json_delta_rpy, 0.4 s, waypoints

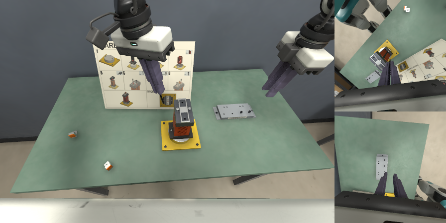R 482 -351 1011, 0 0 -100, -100 0 0, 22. L 438 26 1063, 0 -20 -98, 48 86 -17, 4. Base. Head 0 54. Camera 143 0 1358, 58 0 -81, 0 -100 0

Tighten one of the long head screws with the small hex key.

{"right": {"position": {"x": 0.0, "y": 0.3, "z": 0.1}, "rotation": {"roll": -0.1, "pitch": 0.0, "yaw": 0.0}}, "left": {"position": {"x": -7.4, "y": -19.3, "z": 5.9}, "rotation": {"roll": 5.1, "pitch": 4.1, "yaw": 31.5}, "grip": 0.00}, "base": {"forward": 0.1, "left": 0.1, "turn_left": 0.0}, "head": {"pan": 0.1, "tilt": -0.1}}
